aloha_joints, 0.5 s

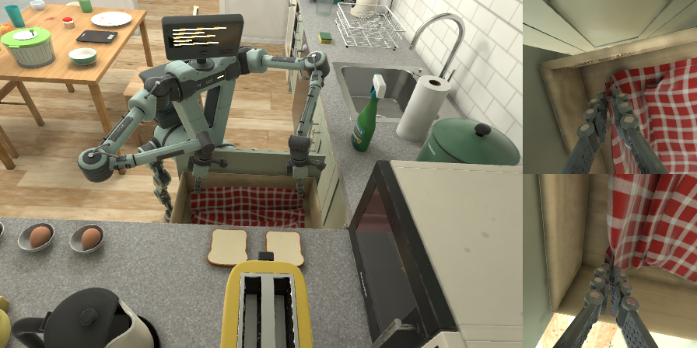R joints 67 66 -76 138 -95 101 26, 320 -241 743, -16 -11 -98, 71 -71 -3, 2. L joints 106 14 -120 85 101 -69 110, 602 43 752, 11 11 -99, 71 -71 0, 9. Torso joints 277. Camera 1059 -709 1686, -47 53 -70, 70 71 6
[1.857, 0.252, -2.100, 1.480, 1.759, -1.210, 1.928, 0.08, 1.166, 1.159, -1.330, 2.409, -1.663, 1.756, 0.450, 0.02, 0.277]

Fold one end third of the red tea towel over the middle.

[1.903, 0.278, -1.960, 1.339, 1.933, -1.317, 1.756, 0.04, 1.319, 1.322, -1.152, 2.400, -1.398, 1.808, 0.304, 0.00, 0.278]
